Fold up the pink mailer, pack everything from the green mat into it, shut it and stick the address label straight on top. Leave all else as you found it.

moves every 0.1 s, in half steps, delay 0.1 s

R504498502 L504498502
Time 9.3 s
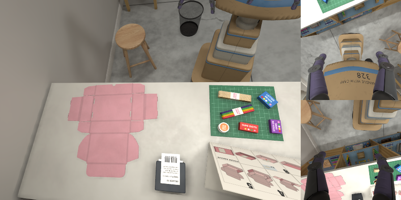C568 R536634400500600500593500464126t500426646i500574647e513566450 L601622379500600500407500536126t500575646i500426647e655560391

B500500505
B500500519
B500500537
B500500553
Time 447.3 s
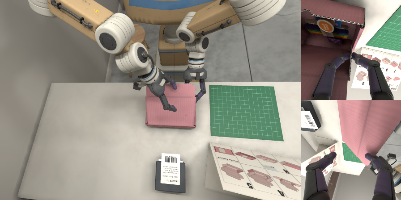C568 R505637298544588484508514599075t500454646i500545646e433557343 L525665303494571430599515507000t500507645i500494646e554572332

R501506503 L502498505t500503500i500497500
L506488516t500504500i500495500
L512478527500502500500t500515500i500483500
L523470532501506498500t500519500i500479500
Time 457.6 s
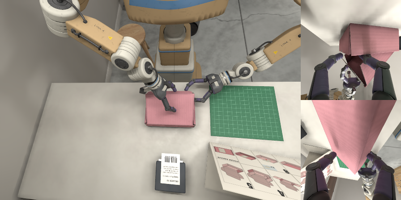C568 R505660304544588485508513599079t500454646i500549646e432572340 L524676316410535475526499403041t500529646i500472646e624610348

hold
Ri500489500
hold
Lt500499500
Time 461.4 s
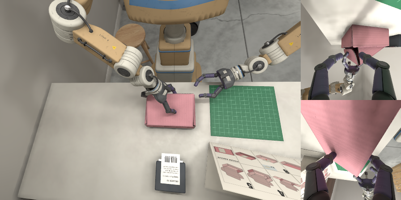C568 R505668304545589489507509599075t500454646i500546647e433578339 L535672319410536476526500403041t500529646i500472646e632604352

R498504505497500501500
R497506507496500500500e503498499
R496510509493500501500t500505500i500493500
R496514509491500500500t500504500i500496500
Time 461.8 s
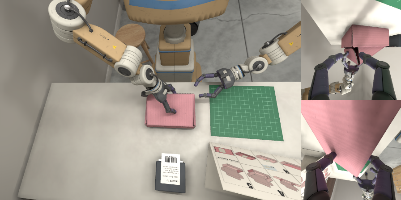C568 R505669305545588486507512599074t500454646i500544647e433578339 L535672319410536476526500403041t500529646i500472646e632604352

R497514507493500501500t500503500i500498500
R498510505495500502500t500502500i500498500
R498506505497500501500t500503500i500496500
Rt500506500i500489500
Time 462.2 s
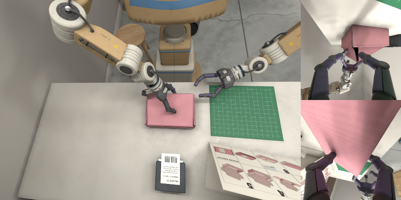C568 R505671305544588481507518598077t500453646i500547647e433578339 L535672319410536476526500403041t500529646i500472646e632604352

R497502503
hold
hold
Ri500491499
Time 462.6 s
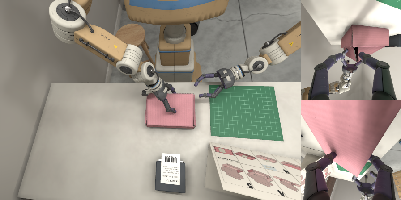C568 R505671305545587481507518598075t500454646i500546647e432579339 L535672319410536476526500403041t500529646i500472646e632604352

R498502505504500500500t500503500i500495500
R498500510511500500500t500501500i500499500
R499498513518500499500t500498500i500502500
R500498515522502499500t500498500i500503500
R500498515520502500500t500494500i500507500
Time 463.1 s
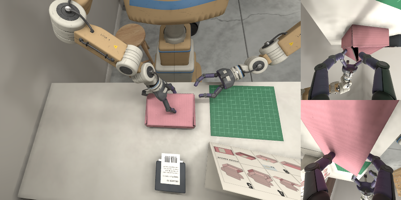C568 R505670306545588485507513599081t500450646i500548647e433578339 L535672319410536476526500403041t500529646i500472646e632604352

Rt500495501
hold
R498504505504500500500
hold
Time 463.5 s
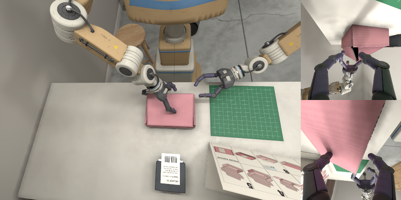C568 R506670308545589491508506600094t500443646i500554647e434578339 L535672319410536476526500403041t500529646i500472646e632604352

Rt500501500
hold
R498506505509500500500t500502500
R499508508513500499500
R499512508516500498500
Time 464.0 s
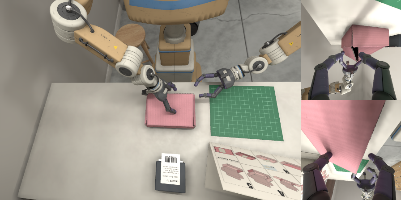C568 R506670308545589492508505600095t500443646i500554647e434578339 L535672319410536476526500403041t500529646i500472646e632604352

R499514508518498499500t500503501
R498514510515498500500
R498512510513500499500t500504501
R498510510
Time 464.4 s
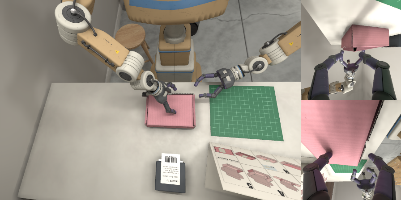C568 R506672308546589500507496600095t500443646i500555647e436581339 L535672319410536476526500403041t500529646i500472646e632604352

R498506510
Rt500506501
Rt500506501
Rt500506501
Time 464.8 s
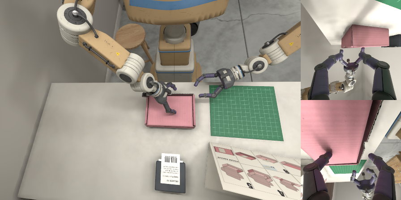C568 R506673309546589502507494600094t500443646i500555647e436582339 L535672319410536476526500403041t500529646i500472646e633604352

Rt500506501
R499506506t500506501
R499508506
R499512506
R499514508t500505500
R499498502500500500500
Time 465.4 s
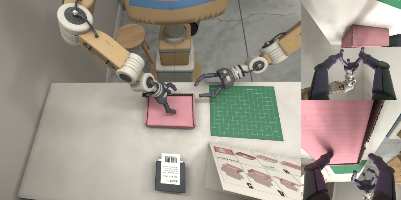C568 R506673308546589501508495600092t500446646i500555647e436582339 L535672319410536476526500403041t500529646i500472646e632604352

hold
R499496502t500502501
Rt500497500
Rt500496500
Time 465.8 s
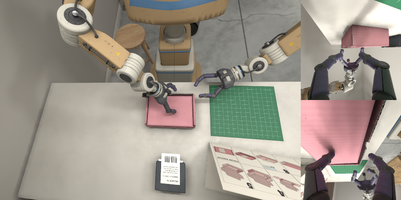C568 R506673308546589500508496600089t500449647i500555647e436582339 L535672318410536476526500403041t500529646i500472646e632604352

Rt500496499
R498496504t500503500i500496500 L499496502t500495500i500504501
R496482500t500512500i500489500 L500490500503496497500t500494500
R495466496t500512500i500489500 L501482498509494495500t500494500i500505500
R494460489491500500500i500489500 L502476496512490492500t500494500i500506500
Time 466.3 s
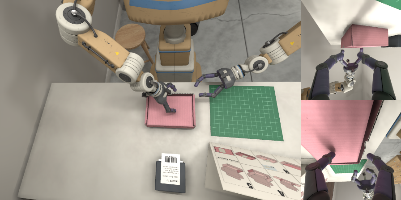C568 R505671308546589501508495600078t500454646i500548647e436581339 L535671318411537475528501404033t500524646i500475647e633603353

R492464483480500502500t500503500i500489500 L500474496517486490500t500494500i500506500
R487470479472500503500t500503500i500488500 L500474491520484489500t500494500i500505500
R485472474468500503500t500505500i500488500 L499476487520484489500t500494500i500506500
R484476471466500503500t500511500i500495500 L496480483518484488500t500494500i500506500
